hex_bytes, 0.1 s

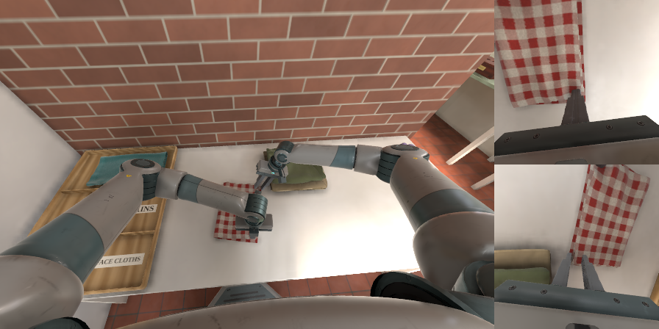R 60 741 465, -33 95 1, -95 -33 2, 26. L 23 763 241, 0 100 0, 100 0 -2, 0. Base. Head -7 51. Camera 1580, 0 78 63, 100 0 0

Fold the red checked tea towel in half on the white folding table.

7FD8397AC87B7F47FECCF800800800800800800FFE800800800800800
